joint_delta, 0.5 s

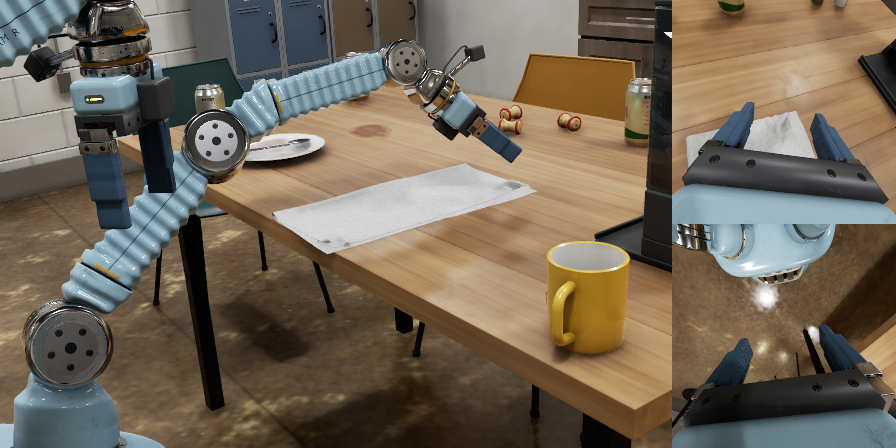R joints -60 18 -5 64 -11 114 51, 313 13 207, 0 0 -100, 0 100 0, 94. L joints 37 31 14 40 -13 52 161, 646 638 79, 71 23 -67, 29 -96 -3, 80. Torso joints 238. Camera 680 -666 439, -23 91 -35, 97 21 -8

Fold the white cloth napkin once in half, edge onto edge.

L503508494505505446522500
